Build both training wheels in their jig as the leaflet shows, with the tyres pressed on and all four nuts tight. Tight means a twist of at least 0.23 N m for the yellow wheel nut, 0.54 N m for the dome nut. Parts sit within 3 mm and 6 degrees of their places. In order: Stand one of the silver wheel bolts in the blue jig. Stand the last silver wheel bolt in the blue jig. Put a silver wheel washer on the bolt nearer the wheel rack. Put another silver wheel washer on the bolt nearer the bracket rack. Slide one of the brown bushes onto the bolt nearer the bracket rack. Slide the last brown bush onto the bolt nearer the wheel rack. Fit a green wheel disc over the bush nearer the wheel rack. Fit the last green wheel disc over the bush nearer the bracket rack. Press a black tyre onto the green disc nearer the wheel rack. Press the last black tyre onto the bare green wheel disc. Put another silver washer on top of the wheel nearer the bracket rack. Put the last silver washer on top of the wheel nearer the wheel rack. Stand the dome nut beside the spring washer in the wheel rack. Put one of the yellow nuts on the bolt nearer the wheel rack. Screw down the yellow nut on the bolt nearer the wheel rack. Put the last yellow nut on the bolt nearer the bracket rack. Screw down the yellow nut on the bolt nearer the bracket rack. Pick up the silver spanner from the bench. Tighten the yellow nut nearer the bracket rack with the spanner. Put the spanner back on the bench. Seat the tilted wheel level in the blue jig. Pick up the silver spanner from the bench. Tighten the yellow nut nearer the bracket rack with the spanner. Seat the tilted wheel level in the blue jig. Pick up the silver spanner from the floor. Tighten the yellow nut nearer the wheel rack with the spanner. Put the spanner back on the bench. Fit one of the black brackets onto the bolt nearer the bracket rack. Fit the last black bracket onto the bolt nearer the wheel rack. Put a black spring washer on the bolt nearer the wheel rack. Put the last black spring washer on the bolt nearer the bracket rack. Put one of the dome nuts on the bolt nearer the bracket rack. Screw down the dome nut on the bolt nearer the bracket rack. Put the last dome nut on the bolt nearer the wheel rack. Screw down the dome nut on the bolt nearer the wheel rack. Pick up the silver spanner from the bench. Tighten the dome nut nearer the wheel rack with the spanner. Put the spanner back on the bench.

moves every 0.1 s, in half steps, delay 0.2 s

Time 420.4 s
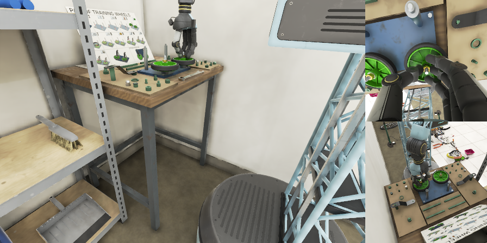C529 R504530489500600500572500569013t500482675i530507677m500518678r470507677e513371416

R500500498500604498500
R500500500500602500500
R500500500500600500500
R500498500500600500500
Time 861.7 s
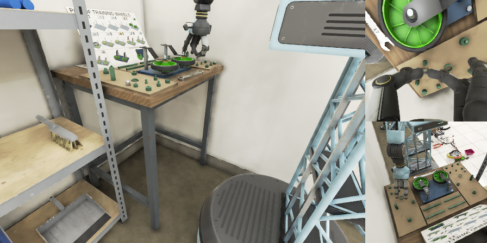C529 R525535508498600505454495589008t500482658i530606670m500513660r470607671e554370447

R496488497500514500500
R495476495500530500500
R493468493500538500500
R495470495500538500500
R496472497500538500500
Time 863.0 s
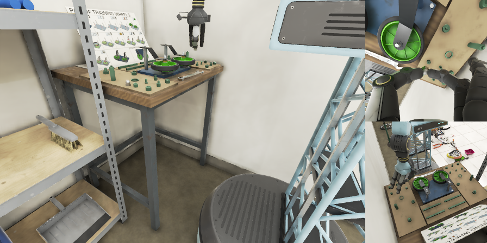C529 R520524503501600505521495598008t500482658i530606670m500513660r470607671e541363431

R485488485500540500500
R482488486500538500500
R483490484500538500500
R483492484500536500500e479500482
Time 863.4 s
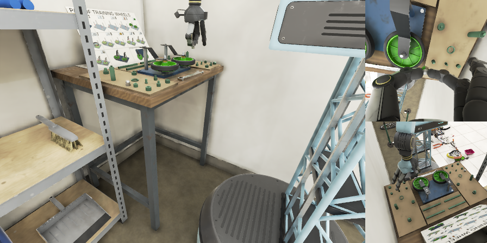C529 R516521500502600505547495588008t500482658i530606670m500513660r470607671e536363426

R483496484500536500500
R480498486498534500500
R480500486498534498500
R480500486500534498500
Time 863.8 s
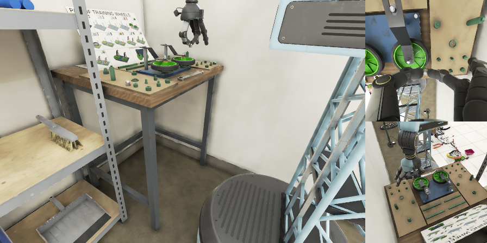C529 R513520497503600504568495573008t500482658i530606670m500513660r470607671e532363422

R482500486500536500500
R483500484500536500500
R481502484500534500500
R481502484500534500500
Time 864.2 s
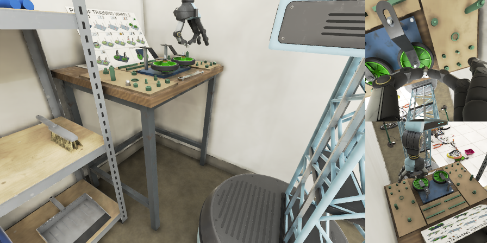C529 R509520494504600502584495553008t500482658i530606670m500513660r470607671e526364418

R482502486500534500500
R486506489500532500500
R487512491500528500500
R493512494500518500500
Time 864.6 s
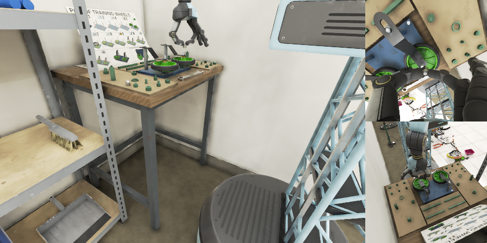C529 R505520491505600501595495531008t500482658i530606670m500513660r470607671e522366415

R498510500
R500506500
R500506500
hold
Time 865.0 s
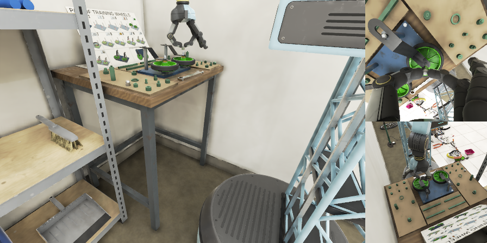C529 R504523490505600500598495521008t500482658i530606670m500513660r470607671e519367415

hold
hold
hold
hold
R504502501
